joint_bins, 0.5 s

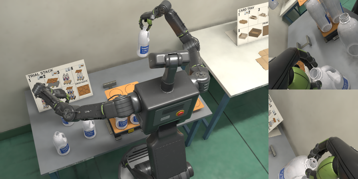R joints 79 25 -37 79 63 -95 6, 595 -142 572, -1 5 -100, 84 54 2, 20, tips 15 28 124, 24 63 126, 6 63 125, -10 43 56, -22 42 51. L joints 40 49 -15 43 82 -100 -109, 443 493 236, 0 0 -100, -9 100 0, 33, tips 15 -24 124, 24 -72 126, 7 -72 126, -11 -40 66, -22 -40 60. Torso joints 474. Base. Camera -633 485 1684, 56 -26 -79, -38 -92 4

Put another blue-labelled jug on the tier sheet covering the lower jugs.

128 128 128 127 128 128 128 13 128 128 128 128 128 128 128 128 128 128 128 128 128 128 128 129 127 127 126 127 128 127 16 130 115 124 128 133 127 127 133 126 128 128 125 129 128 126 128 128 128 128
